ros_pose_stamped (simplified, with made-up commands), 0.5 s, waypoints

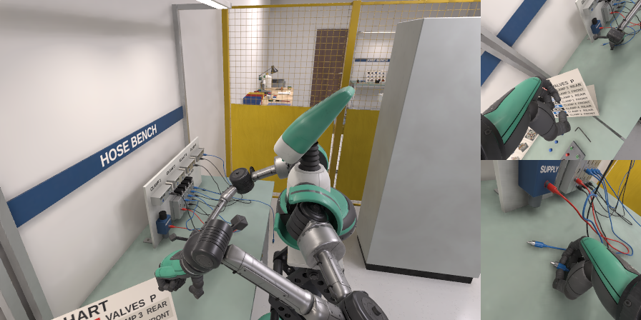R 490 -1 -4, 21 6 -98, 26 -97 0, 2, tips 17 34 107, 19 58 108, 7 44 74, -10 41 66, -22 40 59. L 290 480 381, 0 0 -100, -90 43 0, 10, tips 18 -29 106, 18 -65 107, 6 -43 74, -10 -40 65, -21 -39 59. Base. Camera 85 887 886, 18 -90 -40, -98 -19 -1
right_pose: {position: {x: 0.4901, y: -0.0012, z: -0.0039}, orientation: {x: -0.986, y: -0.130, z: -0.106, w: 0.015}}
right_gripper: {position: 0.0023}
right_thumb: {thumb_x: 0.0173, thumb_y: 0.0337, thumb_z: 0.1066}
right_index: {index_x: 0.0186, index_y: 0.0583, index_z: 0.1084}
right_middle: {middle_x: 0.0065, middle_y: 0.0436, middle_z: 0.0742}
right_ring: {ring_x: -0.0099, ring_y: 0.0405, ring_z: 0.0658}
right_little: {little_x: -0.0217, little_y: 0.0395, little_z: 0.0593}
left_pose: {position: {x: 0.2902, y: 0.4804, z: 0.3807}, orientation: {x: -0.536, y: 0.844, z: -0.002, w: 0.001}}
left_gripper: {position: 0.0103}
left_thumb: {thumb_x: 0.0176, thumb_y: -0.0289, thumb_z: 0.1060}
left_index: {index_x: 0.0176, index_y: -0.0655, index_z: 0.1075}
left_middle: {middle_x: 0.0060, middle_y: -0.0431, middle_z: 0.0742}
left_ring: {ring_x: -0.0096, ring_y: -0.0404, ring_z: 0.0655}
left_little: {little_x: -0.0211, little_y: -0.0389, little_z: 0.0593}
base: {forward: 0.0000, left: 0.0000, turn_left: 0.000}

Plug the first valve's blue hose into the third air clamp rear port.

right_pose: {position: {x: 0.4899, y: -0.0017, z: 0.0492}, orientation: {x: -0.986, y: -0.130, z: -0.106, w: 0.015}}
right_gripper: {position: 0.0000}
right_thumb: {thumb_x: 0.0196, thumb_y: 0.0527, thumb_z: 0.0950}
right_index: {index_x: 0.0221, index_y: 0.0402, index_z: 0.0957}
right_middle: {middle_x: 0.0066, middle_y: 0.0436, middle_z: 0.0697}
right_ring: {ring_x: -0.0099, ring_y: 0.0405, ring_z: 0.0619}
right_little: {little_x: -0.0205, little_y: 0.0395, little_z: 0.0559}
left_pose: {position: {x: 0.2901, y: 0.4803, z: 0.3807}, orientation: {x: -0.536, y: 0.844, z: -0.002, w: 0.001}}
left_thumb: {thumb_x: 0.0172, thumb_y: -0.0283, thumb_z: 0.1063}
left_index: {index_x: 0.0172, index_y: -0.0658, index_z: 0.1073}
left_middle: {middle_x: 0.0060, middle_y: -0.0432, middle_z: 0.0744}
left_ring: {ring_x: -0.0096, ring_y: -0.0405, ring_z: 0.0650}
left_little: {little_x: -0.0209, little_y: -0.0389, little_z: 0.0593}
base: {forward: 0.0000, left: 0.0002, turn_left: 0.000}
